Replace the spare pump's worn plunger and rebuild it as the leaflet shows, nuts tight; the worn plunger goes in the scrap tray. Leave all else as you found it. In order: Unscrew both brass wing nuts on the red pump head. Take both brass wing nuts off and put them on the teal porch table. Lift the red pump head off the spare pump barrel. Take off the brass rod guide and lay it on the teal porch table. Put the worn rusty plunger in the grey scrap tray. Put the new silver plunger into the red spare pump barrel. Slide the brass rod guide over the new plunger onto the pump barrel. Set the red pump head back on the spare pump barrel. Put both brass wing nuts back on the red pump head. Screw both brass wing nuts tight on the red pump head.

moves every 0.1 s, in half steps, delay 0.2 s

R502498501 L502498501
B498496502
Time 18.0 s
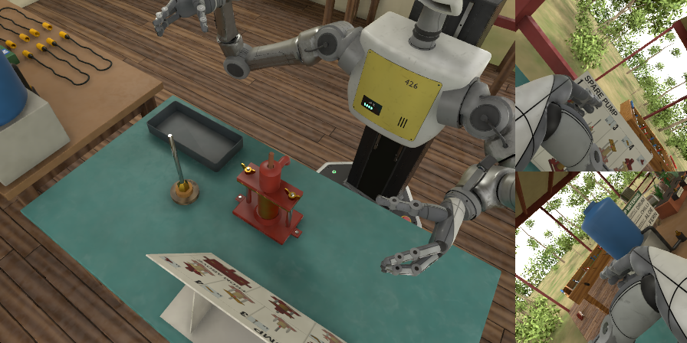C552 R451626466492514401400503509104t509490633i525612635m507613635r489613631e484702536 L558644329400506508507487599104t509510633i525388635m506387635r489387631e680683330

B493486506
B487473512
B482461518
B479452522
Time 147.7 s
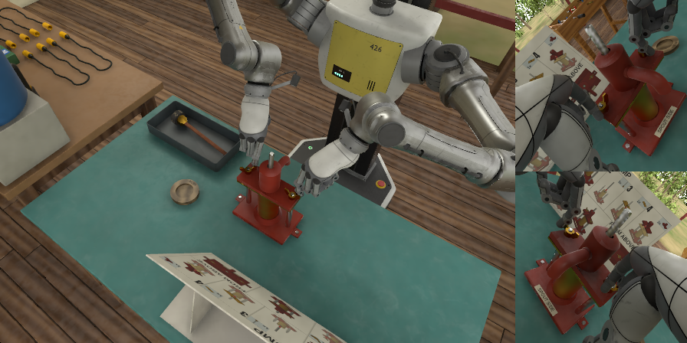C552 R501678402500600500481500402043t512508633i516587635m507547580r489544571e470588496 L534679375500600500588500548042t512491633i518414635m507453580r489457571e638648365

R480500478i501507500 L468500495i498492500
R471500486i500507500 L470500509i499492499
R469500498i499507500 L474500521i500492499
R469498510i498506499e485508512 L480498529i501494500
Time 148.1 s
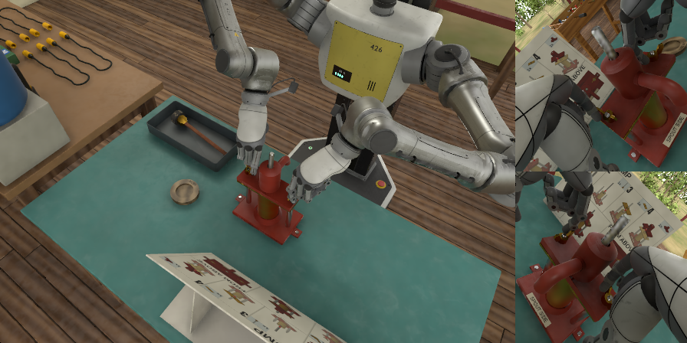C552 R497679397500600500482500402045t512508633i518591635m507547580r489544571e469592494 L528679373500600500587500549044t512491633i514409635m507453580r489457571e632648364

R474498521e487504519 L490496535
R480498529 L503498535i502498500
R491498533 L512498532i502501500
R501498534i498497500 L521496526i503503500
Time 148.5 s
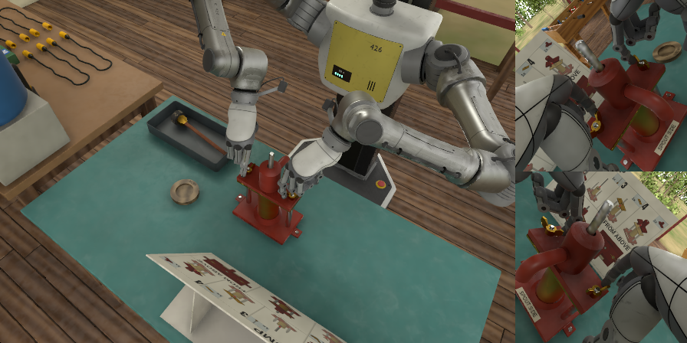C552 R492679400500600500482500402049t512508633i517598634m507547580r489544571e466592498 L526679379500600500587500549048t512491633i514401634m507453580r489457571e629648364

R512498532i498495500 L528498516i502505501
R523498527i499493501 L533498507i502507501
R526498517i500492501 L530498498i501508501
R528498510i501490501 L525498489i500510500
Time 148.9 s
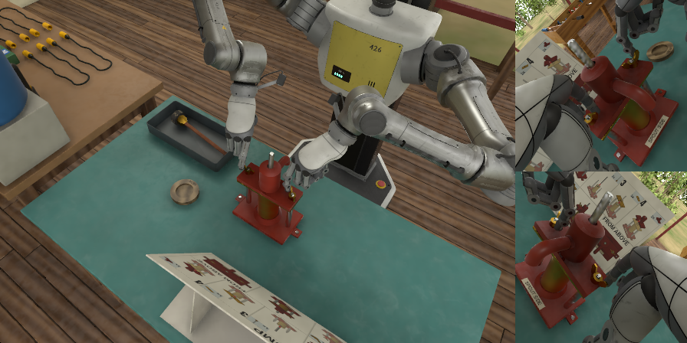C552 R493679406500600499481499402050t512508633i514600633m507547580r489544571e466591502 L531679382500600500587501549049t512491633i517399634m507453580r489457571e633647364

R527498503i502489501 L520498486i499512500
R526498498i504487501 L516498484i499513500
R527498496i504486501 L514500484i496513500
R525498496i505486501 L513500486i495514500
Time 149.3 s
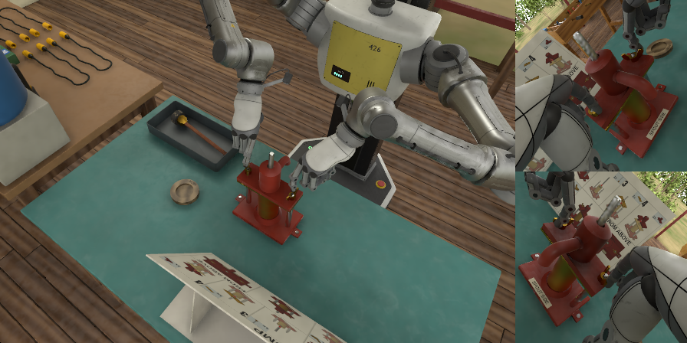C552 R496679407500600500480500402049t512508633i513599633m507547580r489544571e467589501 L534679380500600500588500548048t512491633i521401634m507453580r489457571e637647364

R522498497i505486501 L513500487i494513500
Ri506486501 Li493513500
R522498499i506486501 L512500489i493513500
Ri507486501 Li493513499
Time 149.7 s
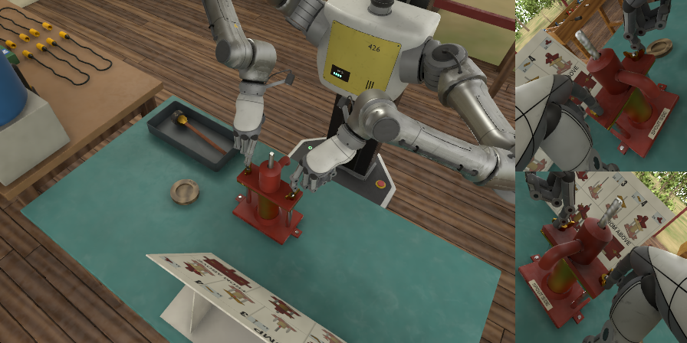C552 R497679406500600500478500402047t512508633i513596634m507547580r489544571e468588500 L534679379500600500588500547047t512491633i521404635m507453580r489457571e638648365

Ri507486501 Li493514499
Li492514499
Ri508486501 Li492514499
Li492515499
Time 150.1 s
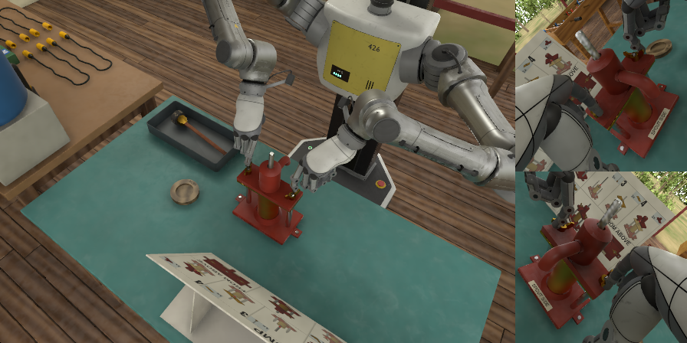C552 R497679406500600499478499402047t512508633i513595634m507547580r489544571e469588500 L534679379499600500589500546047t512491633i520405635m507453580r489457571e639648365

R521498501i509485500 L514500490i493515499
R516498503e496504499 L513500494
R510498508i509485500 L511500499i493516498
R508498509 L507500504i493516498
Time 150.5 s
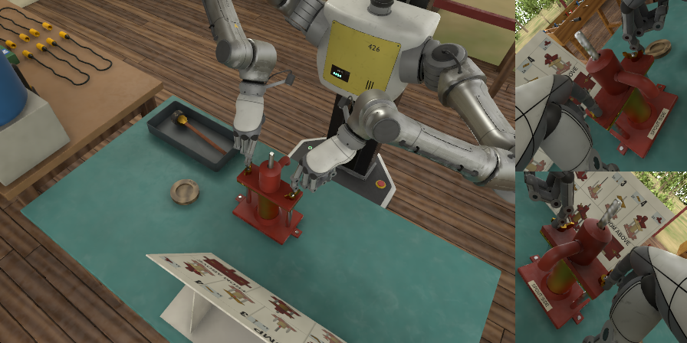C552 R496679406500600500478500402047t512508633i515594634m507547580r489544571e469588500 L534679380499600500589500546047t512491633i518405635m507453580r489457571e638648365

R502498507 L502498507i494515498
R499500502i504495500 L499498504
R492498497i498508501 L495496502i497502500
R492484499i496512500 L494482504i499491501
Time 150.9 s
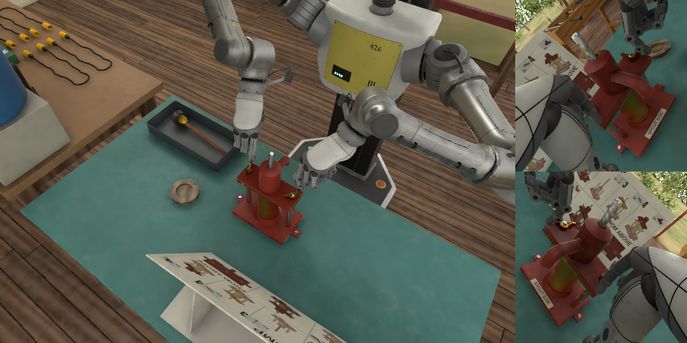C552 R497678407500600500481500402040t512508633i522580634m507547580r489544571e467589502 L534679381500600500588500548039t512491633i515419633m507453580r489457571e637647364

R495464502t500499501i495516501 L497464503500498500500t500502501i501487501
R498444506498504499500t499495501i495520500 L503444503499494502500t499505501i501486501
R499432508497510497500t499492501i497514500 L510434501501490504500t499508501i502488501
R498444518493520496500t499491500i499509500e512476532 L521444501504480508500t499509500i501489500
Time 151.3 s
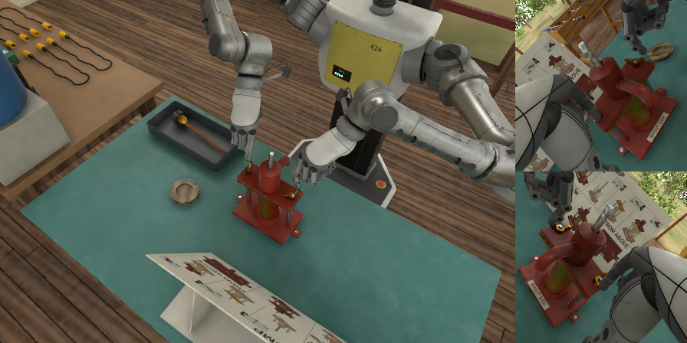C552 R495672407500600499480500402050t511506634i517597635m507547580r489544571e466588506 L533672382499600500586501550049t511494633i515406635m507453580r489457571e635643365

R496464524492528493500t498490500i500507500e517472531 L527464501505472510500t498510500i500491500
R495474526490532492500t498490499i500507499 L530474500504468512500t498510500i500490499
R493478527490534492500 L530478500504466512500
R494480530490534492500 L529480502504466512500
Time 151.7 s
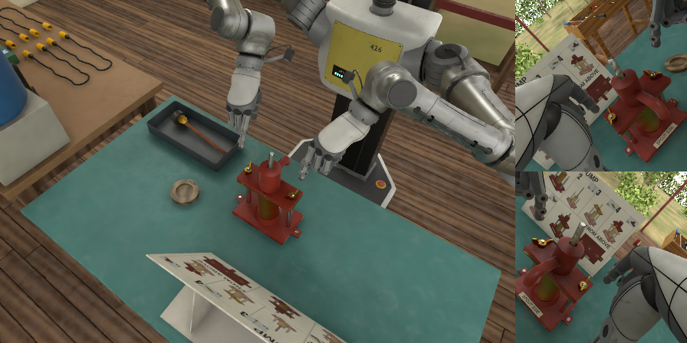C552 R494663411505600492462495408070t509492634i516610635m507547580r489544571e469582513 L538663381491600502575505566069t509507633i516391635m507453580r489457571e639638366

R494480530491532490500 L529480502504468512500
R495480528491532490500 L529480502504468512500t500501500
R495480528490532492500 L529480502504468512500
R495480528490532492500 L529480502504468512500
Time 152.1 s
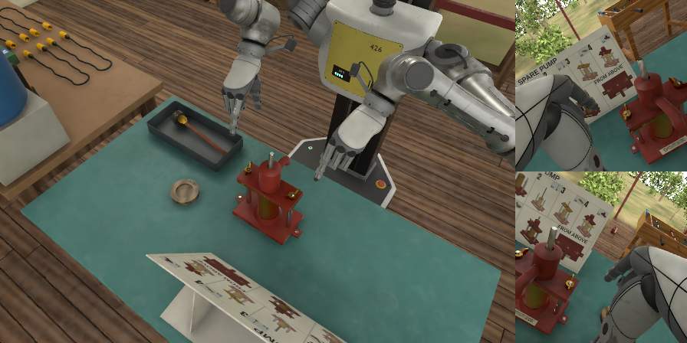C552 R493658416509598483440492421074t509490633i516612634m507547580r489544571e472579520 L544658381481598503555509583073t509510633i516388634m507453580r489457571e644635367

R495480528490534492500e500498517 L531480502504468512500
R495480528492534493500e499498515 L528480503504468512500
R495482528492532493500 L529480502504466512500
R495480528490532492500 L529480502505466510500
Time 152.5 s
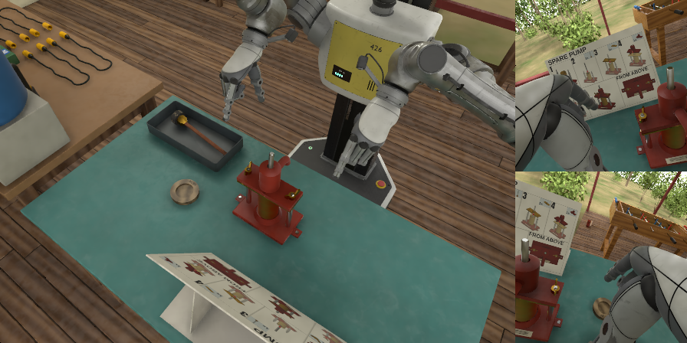C552 R492654422509596472421490439074t509490633i516612634m507547580r489544571e473577525 L550654381470596500533510594074t509510633i516388634m507453580r489457571e648632368

R497480528490532492500 L528480503505468510500e506476506
R497480528492532493500e503496510 L528480503504468512500e513466511
R497480528492534491500e496504507 L528478503504468512500e516460516
R497482528491534490500e500502506 L528480503505468510500e514458515
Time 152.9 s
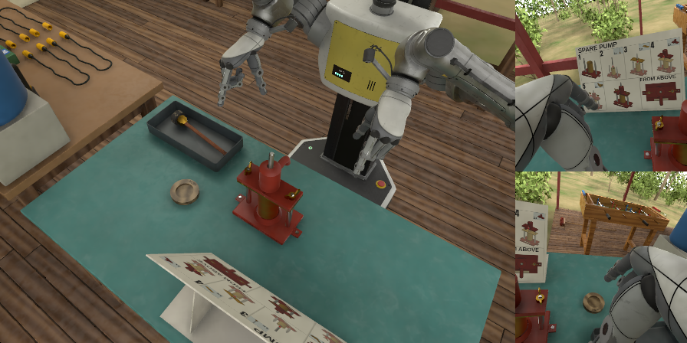C552 R490650427507592463408491461074t509490633i516612634m507547580r489544571e475576529 L556650381462592495507508599074t509510633i516388634m507453580r489457571e651626370

R495482528490532492500 L528480503504468512500e513460517
R497480528490532492500 L530480504504468512500e511464517
R497480527492532493500e501498503 L528480503505468510500e509462516
R499484523494528494500e491508497 L522482503503472510500e507464517
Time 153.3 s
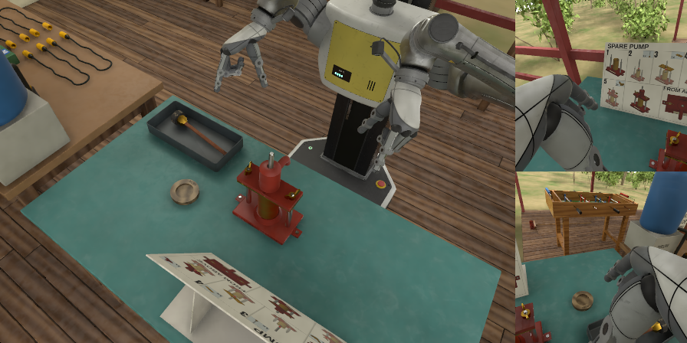C552 R489645433503589454401496485074t509490633i516612634m507547580r489544571e476575532 L562646381455589489482504598074t509510633i516388634m507453580r489457571e655618374

R497488516496520494500 L516486501502480507500e507470515
R499494510497510497500 L509492503501490503500e504484508
hold
hold
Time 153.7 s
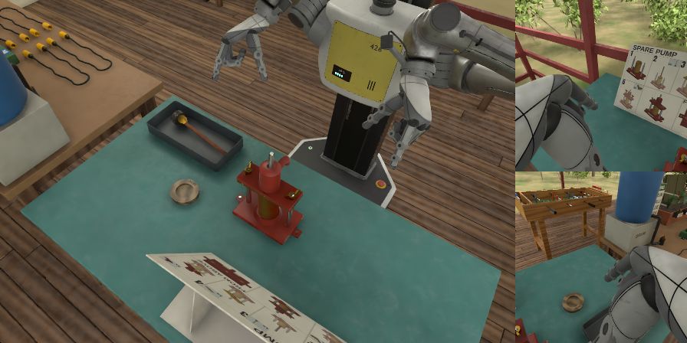C552 R488643436499586450400500501074t509490633i516612634m507547580r489544571e475575533 L565643381452586483467500594074t509510633i516388634m507453580r489457571e657611377

hold
hold
hold
hold
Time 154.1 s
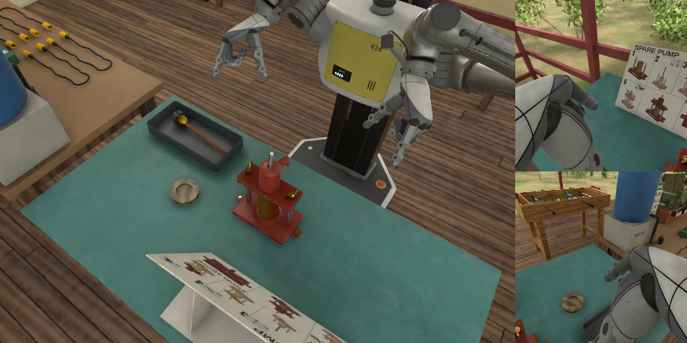C552 R488643436499586450400500501074t509490633i516612634m507547580r489544571e475575533 L566643381453586483467500594074t509510633i516388634m507453580r489457571e656611377

hold
hold
hold
hold
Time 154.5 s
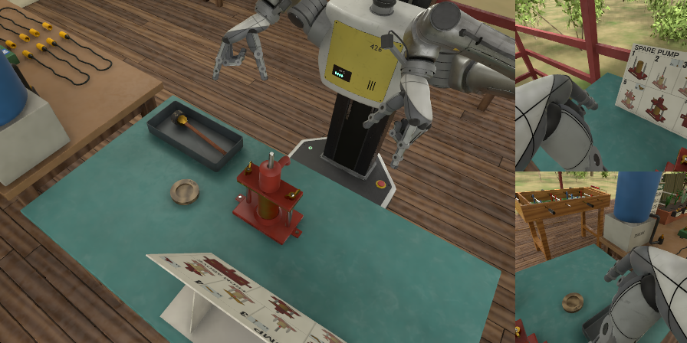C552 R488643436499586450400500501074t509490633i516612634m507547580r489544571e475575533 L566643381453586483467500594074t509510633i516388634m507453580r489457571e656611377

hold
hold
hold
hold
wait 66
done
